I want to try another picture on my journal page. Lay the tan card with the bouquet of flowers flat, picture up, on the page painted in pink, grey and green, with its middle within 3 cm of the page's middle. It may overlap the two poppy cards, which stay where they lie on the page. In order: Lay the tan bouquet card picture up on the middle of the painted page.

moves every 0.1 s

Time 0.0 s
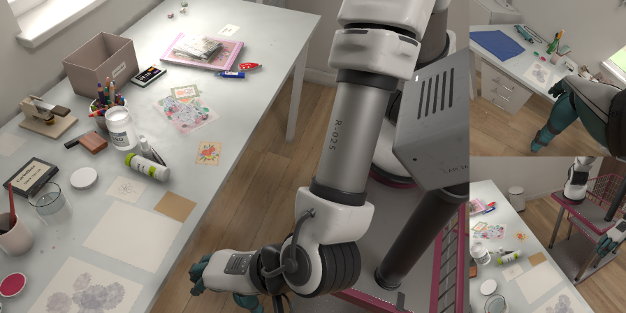C546 R495648311500600500409500541096t515488623i521606624m504606625r487607622e548528363

R501499500
R500499507500498500500
R499499519500496499500
R498499536499493496500
R496500549498490494500
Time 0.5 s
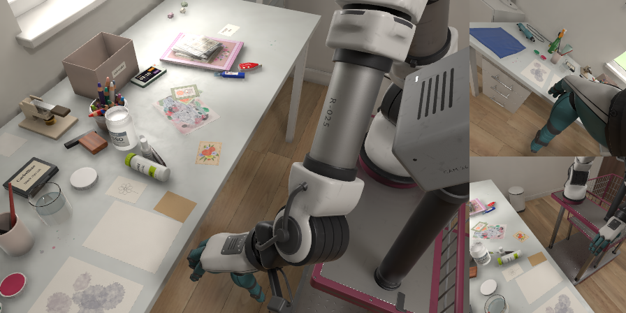C546 R495649321504600499406504534096t515488623i521606624m504606625r487607622e549525368

R495501556497489492500
R495503557498489491500
R494504558498488490500
R494505558498488490500
R494506558499488491500
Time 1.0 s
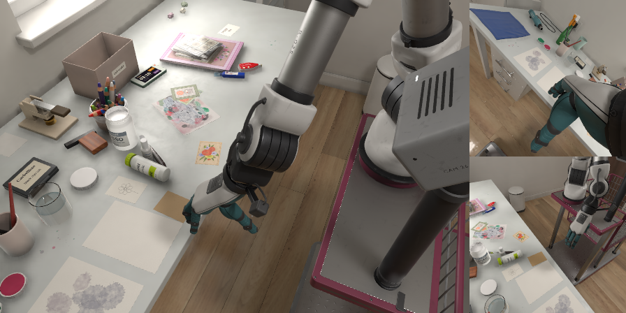C546 R492651350520598498403521514096t515488623i521606624m504606625r487607622e554519386

R494507557500488492500
R495508556500488493500
R495509556500489495500
R495511556500488497500
R496512554501488499500
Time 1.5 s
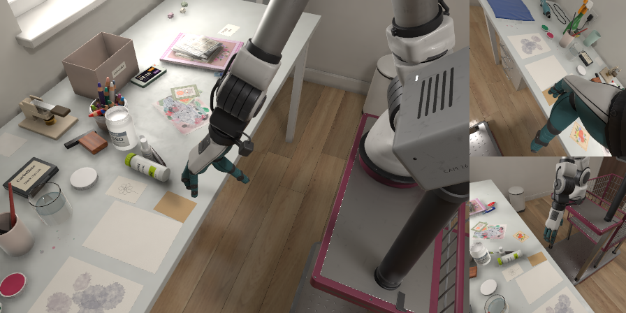C546 R490656380529596503405529493096t515488623i521606624m504606625r487607622e551520403

R497513554500488500500
R497513555500488502500
R496515556499488504500
R497516553499488506500
R497518554498488507500e491512527
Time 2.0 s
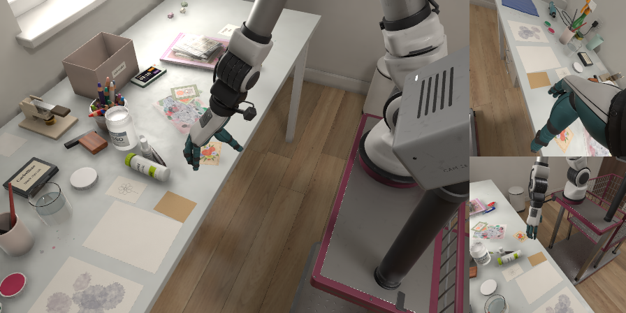C546 R488665408522597507407523472096t515488623i521606624m504606625r487607622e547524422

R498519552498488508500e489514528
R497522552497488508500e488519537
R497525552497489507500e488525545
R498525546497489505500e489527544
R499523535498491504500
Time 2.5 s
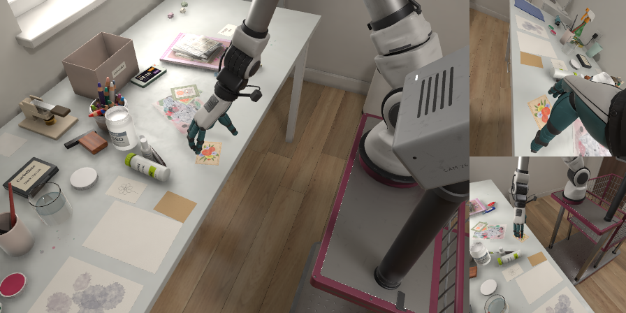C546 R486677433509599505413511453096t515488623i521606624m504606625r487607622e542535441

R499518524499494503500
R499514516499496501500
R499507508500498500500
R500503502500499500500
hold
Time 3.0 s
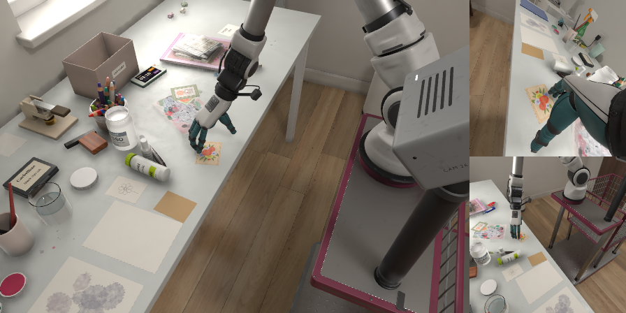C546 R485683440508600504415509448096t515488623i521606624m504606625r487607622e539541449

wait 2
R500498499
hold
R498499501
R497499502
R496500503
R496500503
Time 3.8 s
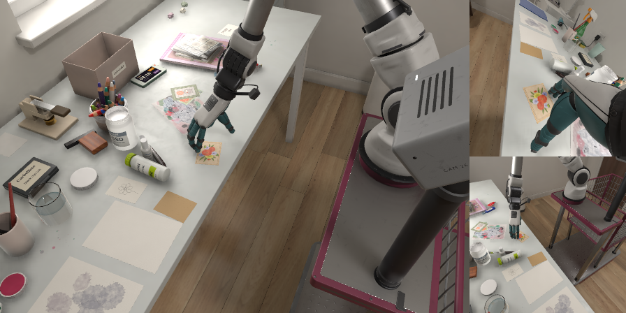C546 R484683441507600504415509448096t515488623i521606624m504606625r487607622e539542449

R497500502
R498501501
R500503500
R500504499
R501504499
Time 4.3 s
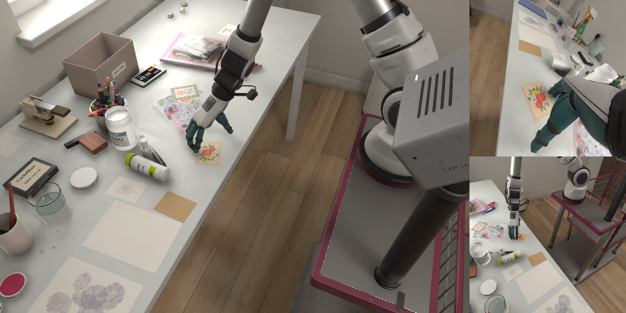C546 R483685442507600504415508448096t515488623i521606624m504606625r487607622e538543450

R501498499
R501498499
hold
hold
hold
hold
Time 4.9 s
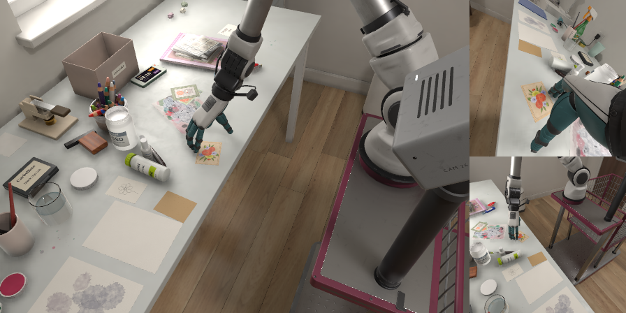C546 R483685442507600504415508448096t515488623i521606624m504606625r487607622e538543450

R502500499
R503500498
R506500497
R509500496
R516500495
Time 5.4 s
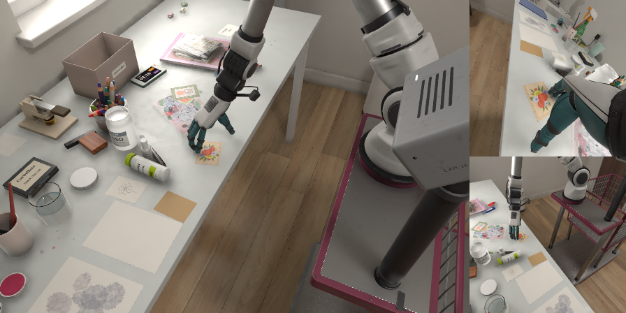C546 R485685441507600504415508448096t515488623i521606624m504608625r487607622e539543450

R522500494m501498501
R525500493m501497501
R525500493
R526500493m501496501
R525500493
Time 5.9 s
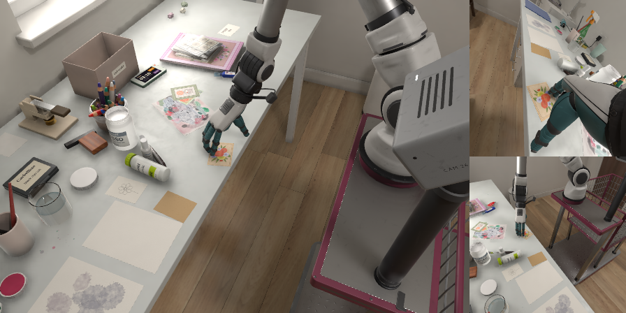C546 R496685439507600504415508448096t515488623i521606624m504607625r487607622e543540451

R520500494
R514500495
R508500497m500497501
hold
Rm500496501
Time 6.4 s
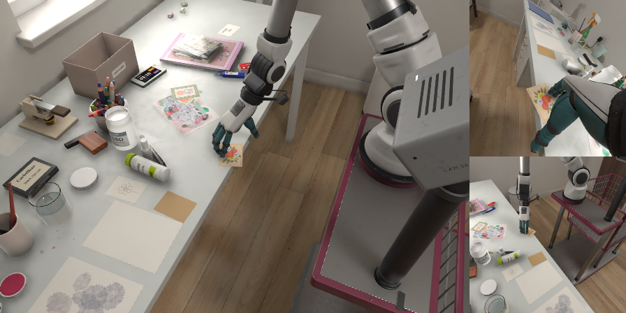C546 R502685437507600504415508448096t515488623i521606624m504607625r487607622e544539450

R501500498
R501499498
R500496499
R499493499500500500500t500501500m501498500r500498500
R501496496497500506500t500505502i500497501
R505502493493500512500t500511503i500493502m500497500r500494500
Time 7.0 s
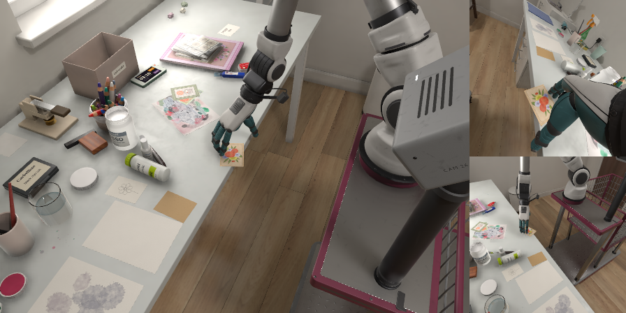C546 R502683436504600502415505448096t515489623i521605624m504604626r488605622e545538451

R506506493491501515500t500504501i500496501m500496500r500496500
R504507493490501516500t500503501m499500500r500495500
R503507492490501516500t500505501i500498501m499500500r500497500
R502507491490501517500t500507500i500496500m500491500r500495500
R501506491490501517500t500506499i500493500m500489500r500495500
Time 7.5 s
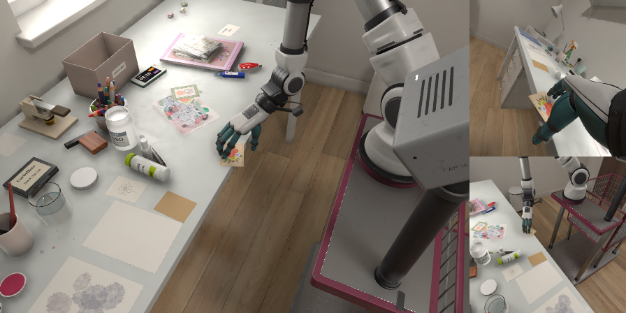C546 R502687432476596486417472451085t515499626i521599626m504600626r488598622e546551466

R500506491491501516500t500496499i500501500m500501500r500498500
R500505491491502516500t500502500i500497500m500502500r500496500
R500504490491501516500t500507499i500491499m500490499r500490500
R500503490490501516500t500508499i500492499m500489499r500488500
R499503490490501517500t500507499i500493499m500489500r500488500
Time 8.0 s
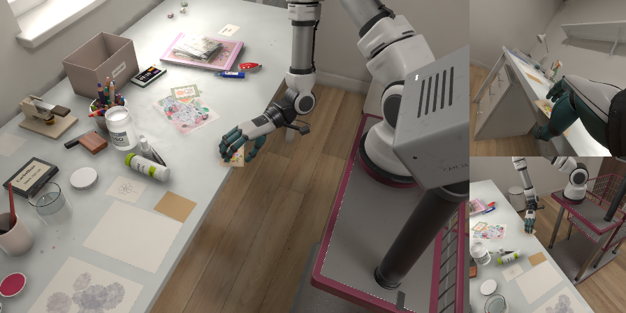C546 R501690427450582472429443460066t515507625i521588626m504588625r488587622e549573484

R499502491491501517500t500510500i500489500m500488500r500489500
R499501490491501516500t500511500i500488500m500488500r500491500
R499500490491501516500t500511500i500488500m500488500r500490500
R500499491491501515500t500510500i500488500m500488500r500490500
R501496495495501510500t500509500i500487500m500488500r500488500
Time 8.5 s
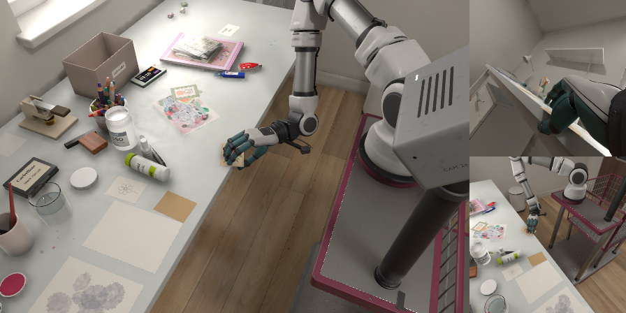C546 R500690423429559462448419472037t515520624i521573626m504571626r488571622e555597494

R501493498498500504500t500510500i500487500m500488500r500488500
R502491499t500511500i500491500m500494500r500495500
R502492500t500511500i500494500m500494500r500494500
R502494500t500502499i500497499m500498499
Rt500505498i500493498m500495499
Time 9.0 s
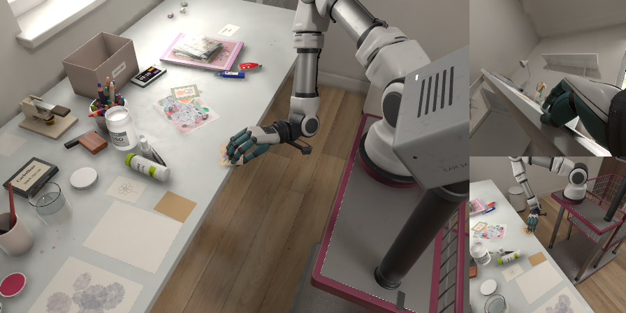C546 R500686423427556461451417474010t515534624i521559626m504559625r488559622e556596495

Rt500502499i500498499m500499499
Rt500507499i500497500m500499500r500495500
Rt500501501i500498501m500496501r500495500
Rt500501501m500496501r500494500
Rt500501501i500496500m500495500
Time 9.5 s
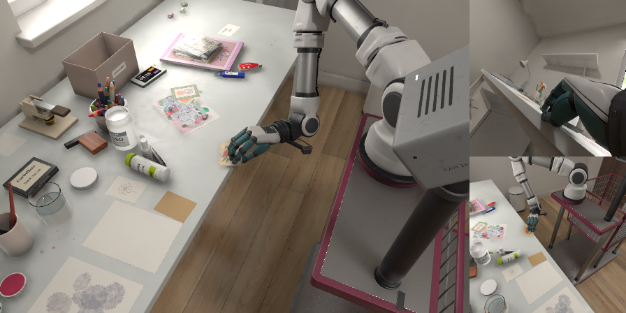C546 R500686423427556461451417474002t515537624i521554625m504554626r488553622e556596495

R500498499t500504501i500496500m500496500
R499495498t500505500
R498491497t500504498i500498499m500499499r500496500
R495488496t500508496i500496498m500498498
R493485496
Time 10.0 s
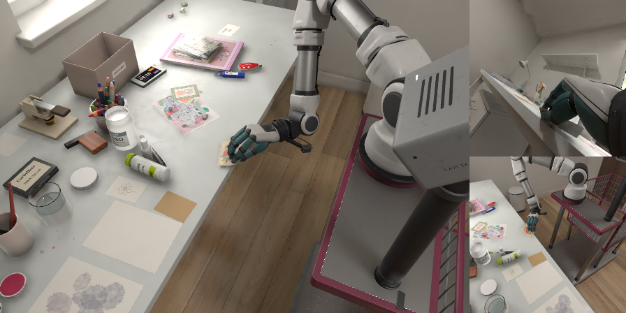C546 R499684422427556461451417474000t515539624i521552625m504551625r487549622e556593494

R491479498t500508497i499495498m500497499
R490475501i499494498r500498499
R490476505
R491480508
R494488507t501508498
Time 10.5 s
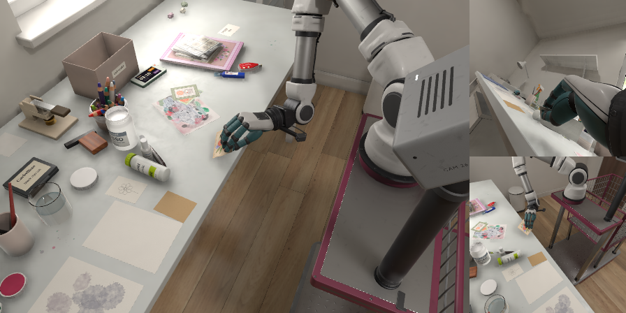C546 R494674424427556461451417474000t515540624i521552625m504550625r487547622e556581490

Rt501509498
hold
Rt500509497
Ri500493497
Rt500509496
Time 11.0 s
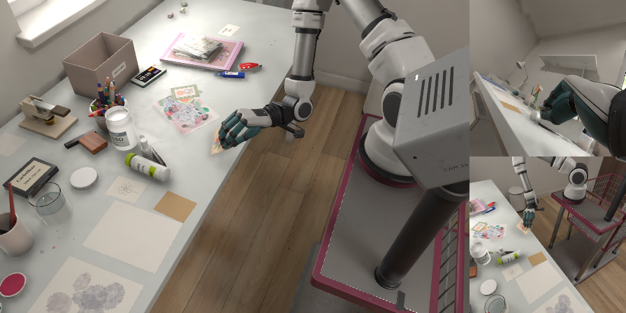C546 R494673425427556461451417474000t515540624i521552625m504550625r487547622e557580490

R501498498
R501497498t500510496
hold
hold
Rt500511497
hold
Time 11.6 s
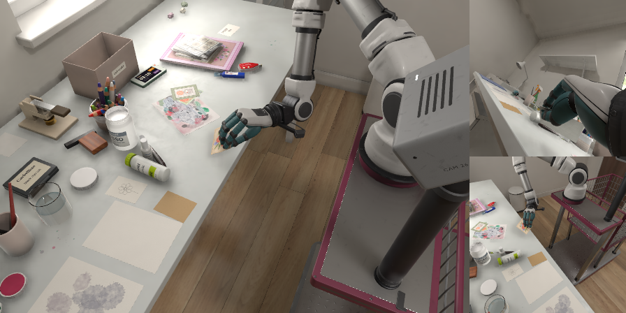C546 R494672425427556461451417474000t515540624i522551625m504550625r487547622e557580490

R496498503500501500500t500508497i499495498
R488497512501503499500t500507498m501499500
R479496522501506497500t500505499i499496499
R471496531501509496500t500504499
R465495537502510495500i499496499m500500499
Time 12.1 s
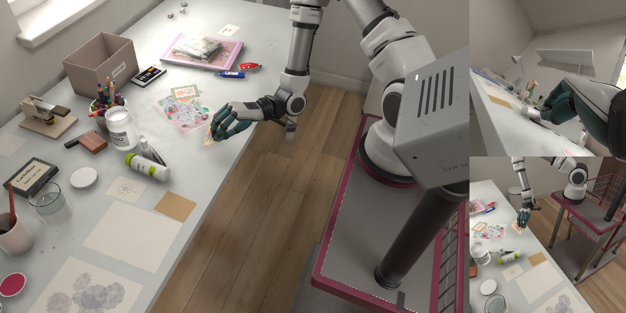C546 R486672433426559467446419477000t515539625i521552626m504550625r487547622e556575488

R463496539502510495500
R463496539502511495500t499504499i500497499r501500500
R464498539502511496500t499503499m500500501
R464500539502511496500
R463503539502511495500t500503499m500499500
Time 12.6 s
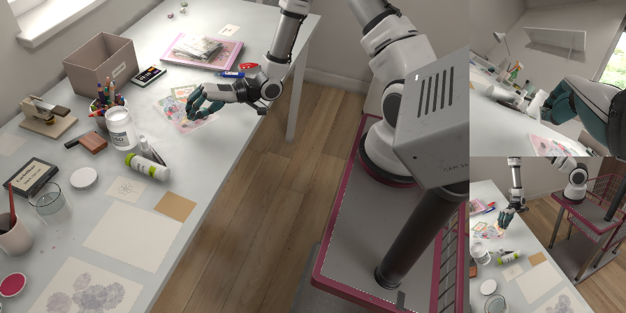C546 R467671455427565481436424485000t515539625i521552626m504551626r488548622e553570484

R467506535502510495500r499500500
R473508529502509496500
R481510520502507497500
R488510513501505498500
R496509506
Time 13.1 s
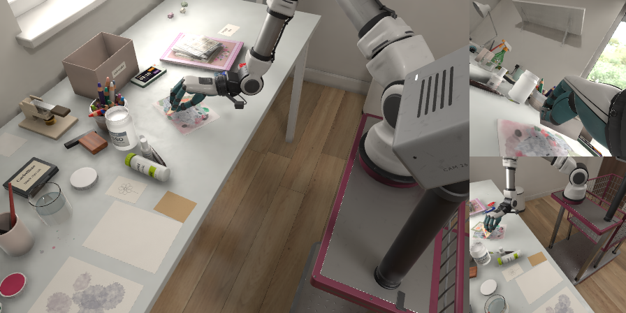C546 R454676469429570492430429493000t515538625i521552626m504551625r487548622e548573483

R503510502
R507509500
R508509500
R508509500r501499499
R507509499
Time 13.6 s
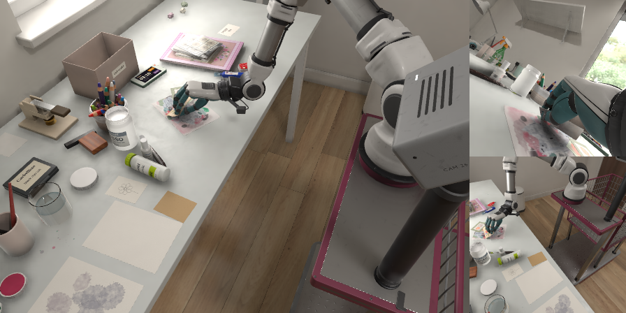C546 R457682470429571493430429493000t515538625i521552626m504551625r487548622e548577485

R505506499
hold
R501500499r500501500
hold
hold
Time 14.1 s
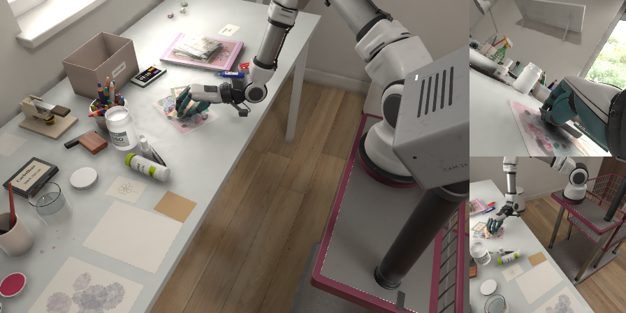C546 R458684470430571493430429493000t515538625i521552626m504551625r488548621e548579486

R500496499t500502500i500499500
R500495499t500499500i500501500r500499500
R501495499t500498500i500502500m500502500r500502500
R503497499t500496500i500505500m500505500r500504500
R507498500t500494500i500509500m500509500r500508499
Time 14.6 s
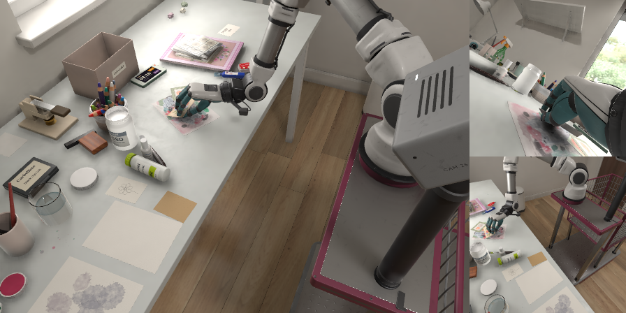C546 R458683470430571493430429493002t515536625i521554626m504553625r488550621e549578486

R510498500t500496500i500507500r500509500
R511498501t500499499m500505500r500509500
R511498500
R511499500
R511498500t500498500i500503500m500503500r500504500
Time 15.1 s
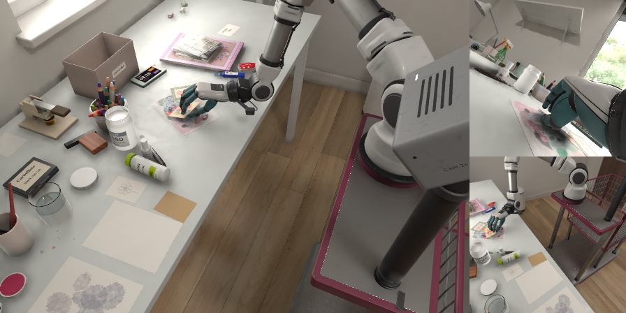C546 R464683470429571493430429493012t515533624i521561626m504560625r488561621e551577487

R513493501
R515486501t500494500i500506499m500506500r500506500
R520477501t500488500i500512500m500512500r500512500
R524468501t500495500i500505500m500505500r500505500
R528459502t500486500i500513500m500514500r500513500
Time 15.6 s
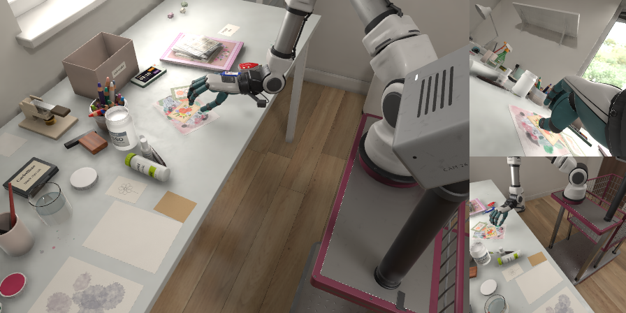C546 R473675471430571493430429493032t515523624i521571625m504571625r488572621e559568485

R528455501500500500500t500495500i500504500m500504500r500504500
R525458502t500484500i500515500m500515500r500515500
R520466501t500477500i500523500m500522500r500519500
R511480500t500473499i500525499m500528500r500528500
Rt500480498
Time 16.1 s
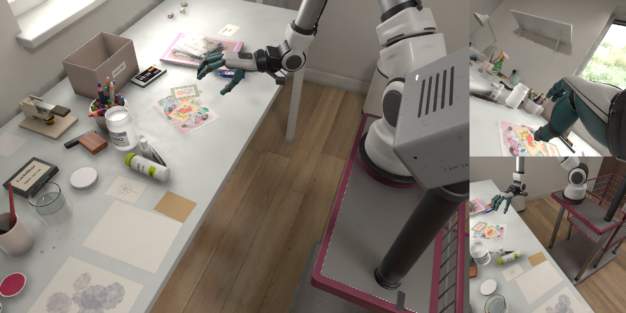C546 R484657472430571493430429493084t515498625i521597626m504597626r488596622e569551477

R501498499i500509498
hold
Rm500501500
hold
hold
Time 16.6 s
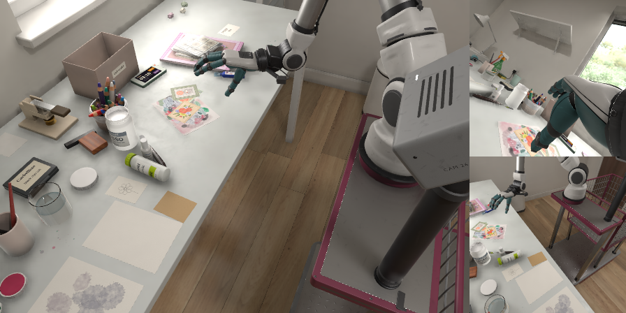C546 R484657472430571493430429493096t515488623i522606624m504606625r488606621e570550477

hold
hold
hold
hold
hold
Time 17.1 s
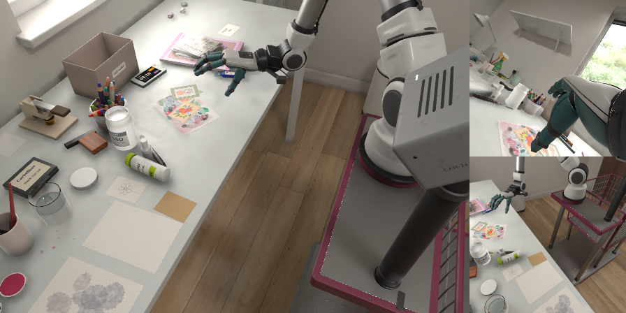C546 R484657472430571493430429493096t515488623i522606624m504606625r488606621e570550477

done
